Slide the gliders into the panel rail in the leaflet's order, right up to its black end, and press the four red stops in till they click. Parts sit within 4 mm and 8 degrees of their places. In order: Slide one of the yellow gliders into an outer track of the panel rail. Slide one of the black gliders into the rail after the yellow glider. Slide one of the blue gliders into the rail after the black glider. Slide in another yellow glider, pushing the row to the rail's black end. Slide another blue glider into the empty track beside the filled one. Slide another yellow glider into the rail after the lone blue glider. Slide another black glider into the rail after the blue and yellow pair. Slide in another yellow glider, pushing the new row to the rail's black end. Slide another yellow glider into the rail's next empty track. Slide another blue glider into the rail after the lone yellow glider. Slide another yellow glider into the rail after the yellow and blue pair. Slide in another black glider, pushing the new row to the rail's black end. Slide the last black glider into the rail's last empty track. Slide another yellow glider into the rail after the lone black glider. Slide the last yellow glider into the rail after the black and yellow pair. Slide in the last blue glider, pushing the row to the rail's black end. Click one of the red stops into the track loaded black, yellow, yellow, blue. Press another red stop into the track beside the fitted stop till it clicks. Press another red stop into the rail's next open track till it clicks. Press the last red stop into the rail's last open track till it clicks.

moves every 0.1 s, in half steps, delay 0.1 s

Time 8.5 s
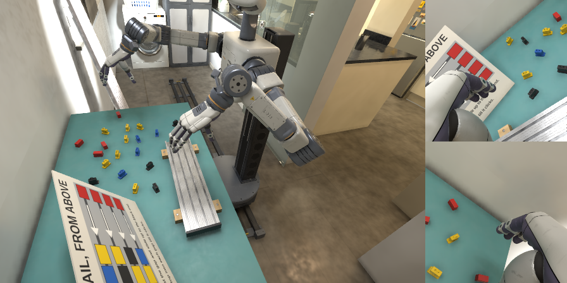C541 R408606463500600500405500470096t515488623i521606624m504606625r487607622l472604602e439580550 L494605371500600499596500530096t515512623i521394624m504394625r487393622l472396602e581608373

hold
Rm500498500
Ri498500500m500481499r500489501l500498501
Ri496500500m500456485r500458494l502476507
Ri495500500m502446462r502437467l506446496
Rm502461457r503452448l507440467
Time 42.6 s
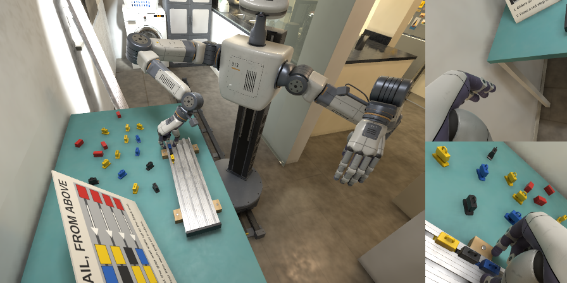C541 R465653418499600500405499470014t515526624i515568626m507543570r490540565l478539558e431575475 L602605354501600499554500584096t515512623i521394624m504394625r487393622l472396602e667608411

R468464529500482500500m499500502
R445468551500470500500m500500502
R424478568501460498500m500500502
R411490579500452500500
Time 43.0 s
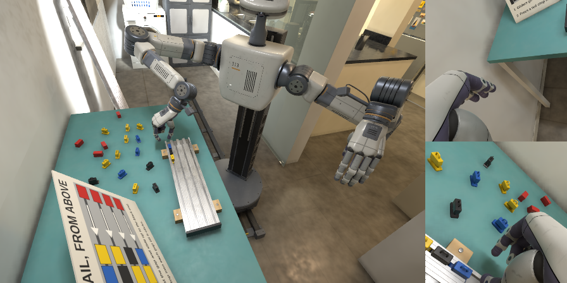C541 R457646424499600500410499457014t515526624i515568626m506543572r490540566l478539560e426571487 L602605353500600499554500584096t515512623i521394624m504394625r487393622l472396602e667608411

R403498583500448500500m500501502
R401502587500446500500
R401502587500446500500
R402502590500448500500
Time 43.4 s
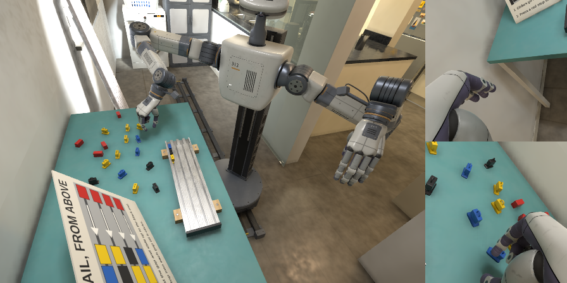C541 R438646440500600500430500429014t515526624i515568626m506543574r490540566l478539560e419576525 L602605354500600499554500584096t515512623i521394624m504394625r487393622l472396602e667608411

R407502586500450500500
R418502574499456502500
R439500556499466502500
R458498537499476502500
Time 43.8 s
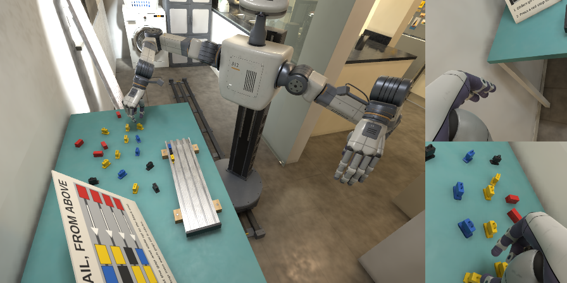C541 R421646456500600500456499410014t515526624i515568626m506543574r490540566l478539560e428589558 L602604354500600499554500584096t515512623i521394624m504394625r487393622l472396602e667608411

R477498521500486500500
hold
hold
hold
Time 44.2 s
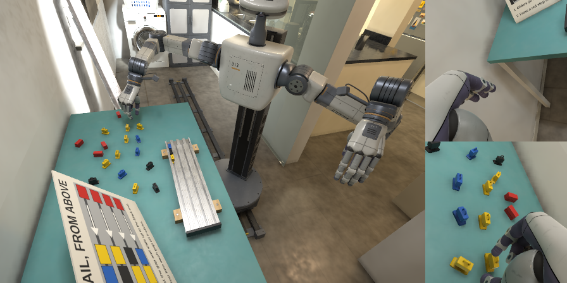C541 R417646459500600499464499407014t515526624i515568626m506543574r490540566l478539560e433593565 L602605354501600499554500584096t515512623i521394624m504394625r487393622l472396602e667608411

R508516495
R517534492
R525550490
R524554491
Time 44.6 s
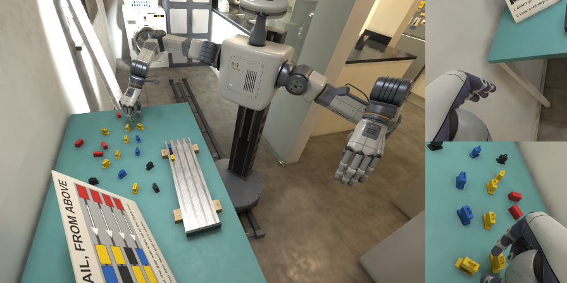C541 R419650459500600499463499407014t515526624i515568626m506543574r490540566l478539560e432592564 L602605354501600499554500584096t515512623i521394624m504394625r487393622l472396602e667608411

R516546493
R508530495t500505500i500494500
R502514497
R500506500t500505500i501494500
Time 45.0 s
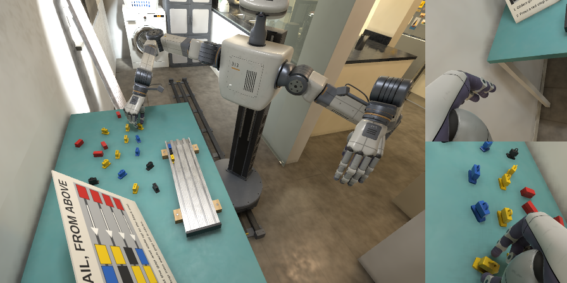C541 R422658457500600499464499407010t515529624i515565626m506544574r490540566l478539560e430591561 L602605354501600499554500584096t515512623i521394624m504394625r487393622l472396602e667608411

Rt500504500i501493500
Rt500504500i501494500
Rt500504500i501493500
Rt500502500i500496499
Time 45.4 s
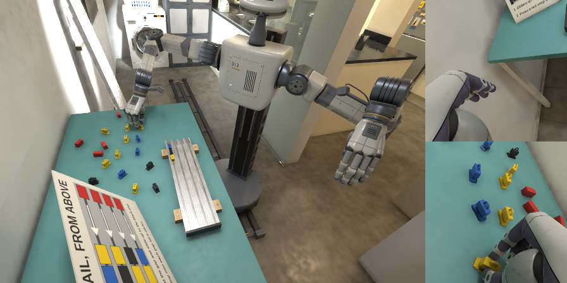C541 R422658457500600499463499407002t515533625i516558626m506544574r490540566l478539560e430591561 L602605354501600499554500584096t515512623i521394624m504394625r487393622l472396602e667608411

Rt501506498i501492497m500500499r500500499l501500499
R500498500t501512496i502488495m500500497r500500497l501500497
R503486499t501514495i502488495
R504468498t501515495i502487495m500500497r500500497l501500497
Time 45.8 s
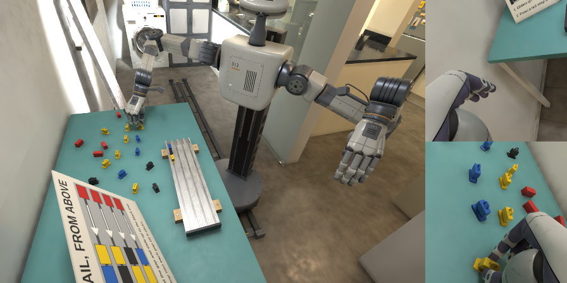C541 R422658457500600499463499407001t515534624i516556626m506544572r490540564l479539558e430591561 L602605354501600499554500584096t515512623i521394624m504394625r487393622l472396602e667608411

R510450495500506500500m500500497r500500497
R522438488500514500500t502513496m500500497r500500497l501500498
R544442475502530501500m500500497r500500497l500500498
R563456464503544499500
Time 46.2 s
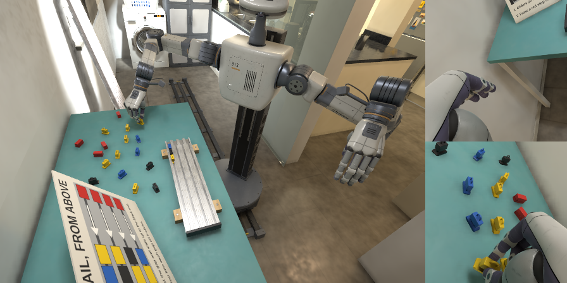C541 R425648456500600499458499409001t515534624i516556626m506544569r490540561l479539555e430591561 L602604354501600499554500584096t515512623i521394624m504394625r487393622l472396602e667608411

R580474451500556500500m500500497r500501497l500500498
R588488446500564500500
R593498445500568500500m500500497l500501498
R590500446500566500500
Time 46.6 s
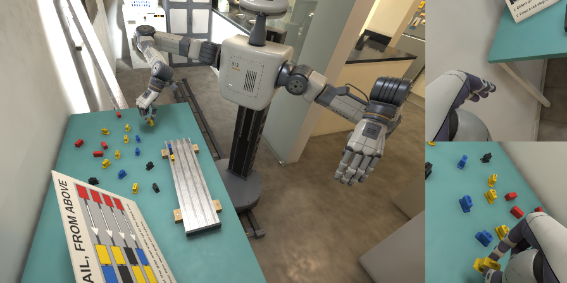C541 R440643447500600500427500432001t515534624i516556626m507544565r490540558l479539553e422583542 L602604354501600499554500584096t515512623i521394624m504394625r487393622l472396602e667608411

R585510451500560500500m500501498r500501499l500501499
R570520459500550500500
R551532471500536500500
R533540481501524498500m500500499r499501499l500501499e518512415
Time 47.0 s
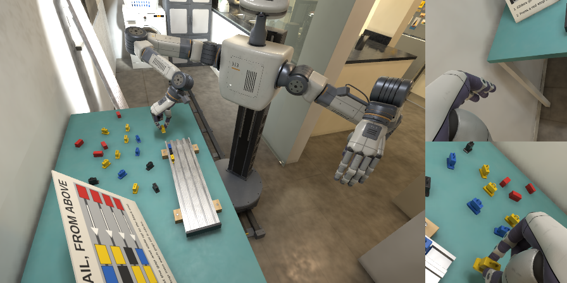C541 R456646438499600499407499464001t515534624i516556626m507545563r490541557l478541552e420577505 L602605353501600499554500584096t515512623i521394624m504394625r487393622l472396602e667608411

R514538492
R506530499
R500516500500500500500
hold
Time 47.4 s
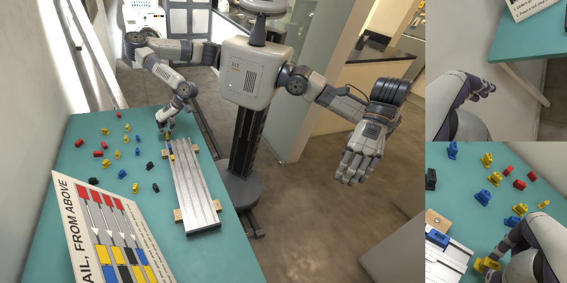C541 R459652437500600500404500471001t515534624i516556626m507545563r490542556l478542551e422579494 L602605354501600499554500584096t515512623i521394624m504394625r487393622l472396602e667608411

R500502500
hold
hold
R503502492
R504504482500502500500
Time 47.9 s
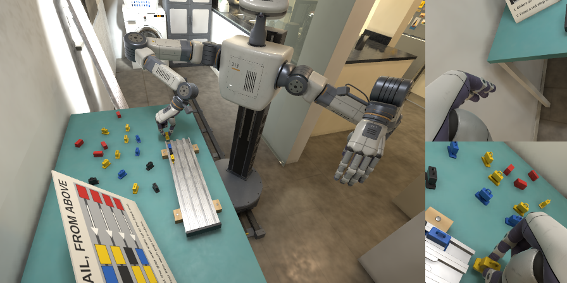C541 R459653437500600500404500471001t515534624i516556626m507545563r490542556l478542551e422580493 L602605354501600499554500584096t515512623i521394624m504394625r487393622l472396602e667608411

R508506472
R509508470
R511510467
R512512462
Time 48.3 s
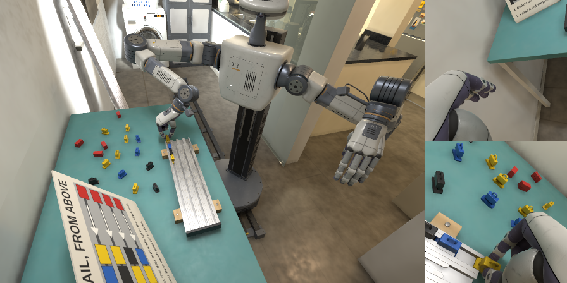C541 R460654432500600500404500471001t515534624i516556626m507545563r490542556l478542551e423580489 L602605353501600499554500584096t515512623i521394624m504394625r487393622l472396602e667608411

R513508456
R515506453
R518504445
R522504438
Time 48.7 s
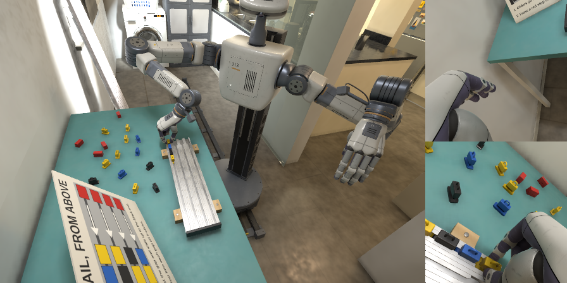C541 R462654425500600500404499471001t515534624i516556626m507545563r490542556l478542551e426581482 L602604354501600499554500584096t515512623i521394624m504394625r487393622l472396602e667608411

R525502426
R528502414
R530504406
R531504404
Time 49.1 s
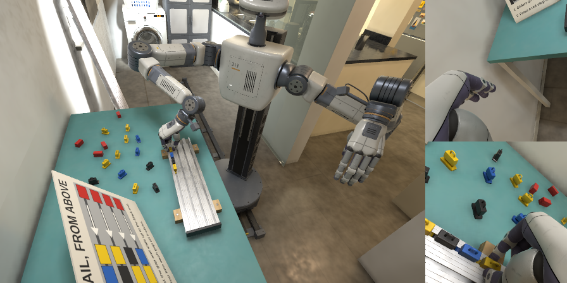C541 R467654411500600500404500471001t515534624i516556626m507545563r490542556l478542551e433582470 L602604354501600499554500584096t515512623i521394624m504394625r487393622l472396602e667608411

R529504408
R529506408
R529506408
R530504406
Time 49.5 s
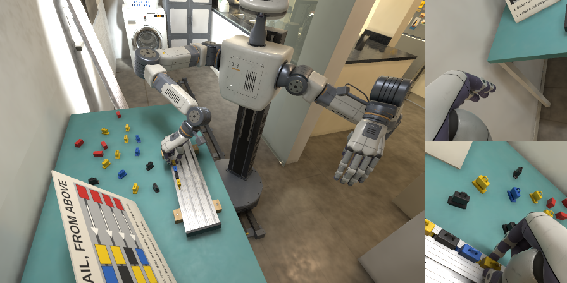C541 R473655393500600500404500472001t515534624i516556626m507545563r490542556l478542551e443584458 L602604354501600499554500584096t515512623i521394624m504394625r487393622l472396602e667608411

R531506404
R533506405
R533504410
R530504415e573536458 Le498500499
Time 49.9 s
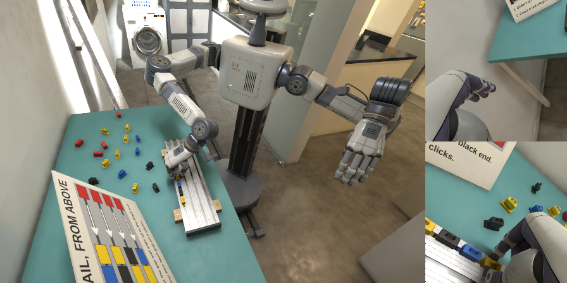C541 R479655374500600500404500472001t515535624i516556626m507545563r490542556l478542551e456586447 L602604354501600499554500584096t515512623i521394624m504394625r487393622l472396602e667608411

R525504426e567544464
R519502439e556544474
R514502455e549530479
R510500466e537524486
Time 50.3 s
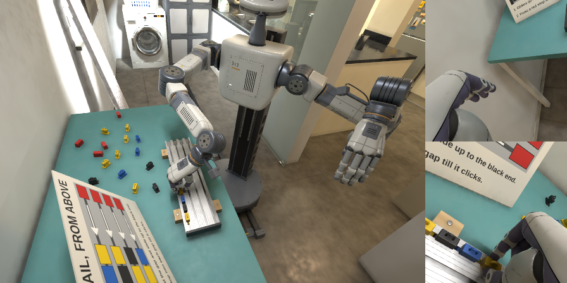C541 R483654360500600501404500472001t515535624i516556626m507545563r490542556l478542551e469593439 L602604354501600499554500584096t515512623i521394624m504394625r487393622l472396602e667608411

R508500476e527514491
R506502483e519514496
hold
hold
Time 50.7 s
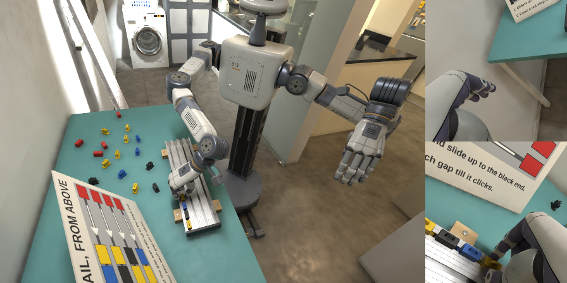C541 R485654354500600500404500471001t515535624i516556626m507545563r490542556l478542551e476597437 L602605354501600499554500584096t515512623i521394624m504394625r487393622l472396602e667608411

hold
Rt502510497i501490497r500501500
Rt501503499i501497499
Rt500499500i500501500r500499500
Rt500497500i500503500r500499500
Rt500495500i499504500
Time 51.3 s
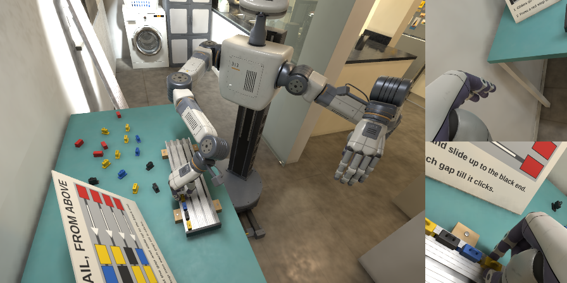C541 R485654354500600500404500471003t514534624i516558626m507545563r490542556l478542551e476597437 L602604354501600499554500584096t515512623i521394624m504394625r487393622l472396602e667608411

hold
Rt500499500i499504500m500499503r500499502l500499502
Rm500499504r500499506l500499503
R498500499t501501500m500498505l501498506
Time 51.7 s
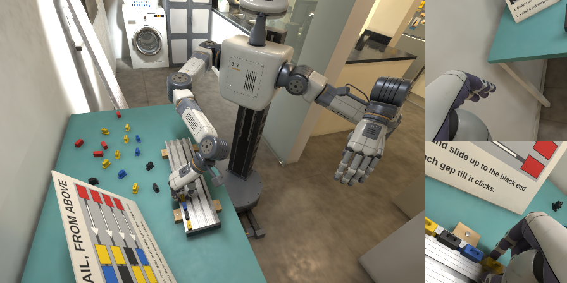C541 R485655354500600500404500471009t514529624i515562626m507545563r490541557l478541551e476597437 L602605354501600499554500584096t515512623i521394624m504394625r487393622l472396602e667608411

Rm500500506l501500504
Rm500500504r500500502l500500502
R500496500r500500502l500500502
R500490500m499500502r500500502
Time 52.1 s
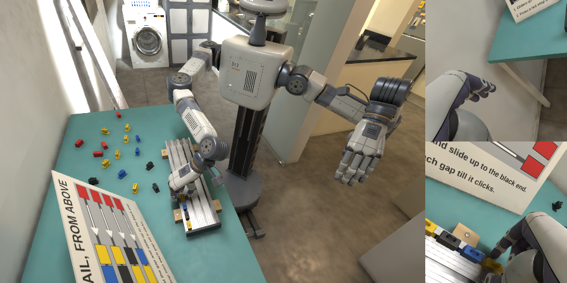C541 R485655354500600500404500471008t515530624i515564626m507543570r490541562l478540556e476597437 L602605354501600499554500584096t515512623i521394624m504394625r487393622l472396602e667608411

R500480500r500500502
R499474502t500496500i500503499m500500502r500500502l501500501
R491474511m500500502
R478480524500502500500i500503500m500500502r500500501l500500501
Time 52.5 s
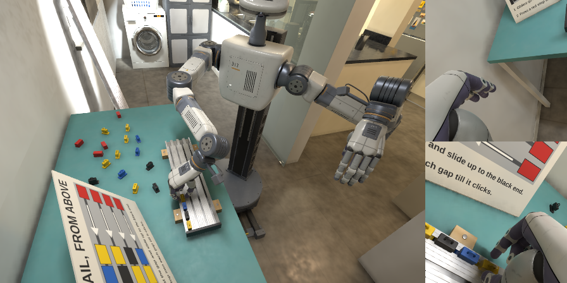C541 R485651354500600500404500471009t515529624i515564626m506543572r490540565l478540558e475595437 L602605354501600499554500584096t515512623i521394624m504394625r487393622l472396602e667608411

R454484551500504500500l500499501
R435482575500506500500
R414484597500508500500
R406488609501508498500e380496583
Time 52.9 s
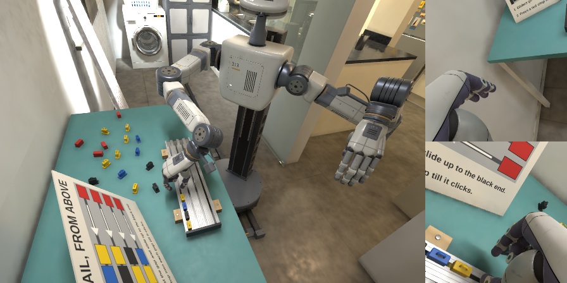C541 R478648363499600500404499473014t515526624i515567626m506543574r490540566l479539560e463592443 L602605353500600499554500584096t515512623i521394624m504394625r487393622l472396602e667609411

R404494612503508499500
R407498612503508499500
R411504609502508501500
R410508611500508500500
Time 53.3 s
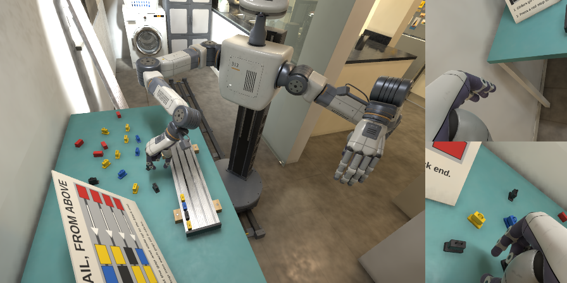C541 R460646384500600500402499478014t515526624i515567626m506543574r490540566l479539560e441591459 L602604354500600499554500584096t515512623i521394624m504394625r487393622l472396602e667609411

R409506608501508498500
R408502610501508498500
R419500600503508499500
R435500585502506501500
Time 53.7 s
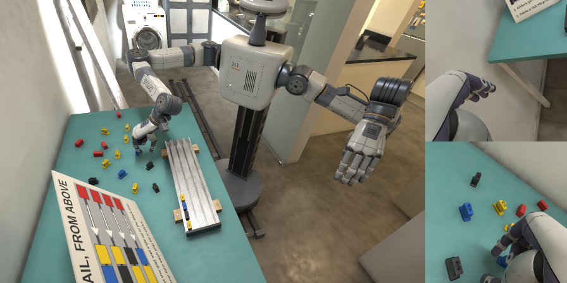C541 R442647405500600499401500484014t515526624i515567626m506543574r490540566l479539560e426591481 L602605354500600499554500584096t515512623i521394624m504394625r487393622l472396602e667609411

R453498560
R470498538
R485498517
R494500506
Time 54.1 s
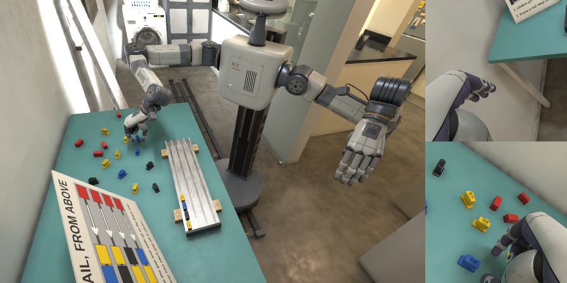C541 R432647418500600500401500486014t515526624i515567626m506543574r490540566l479539560e421590496 L602604354501600499554500584096t515512623i521394624m504394625r487393622l472396602e667609411

R499500502500502500500
R500500500
hold
R500508496
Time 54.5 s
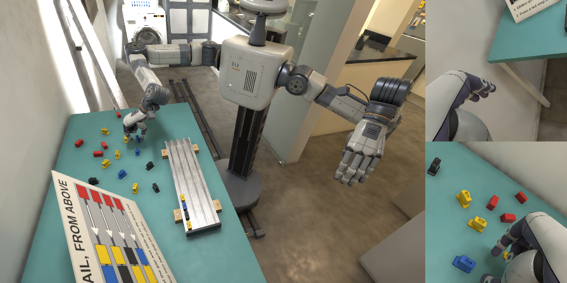C541 R431647419500600500401500487014t515526624i515567626m506543574r490540566l479539560e420590497 L602605354501600499554500584096t515512623i521394624m504394625r487393622l472396602e667608411

R500522486
R498536477
R496546476
R497546482
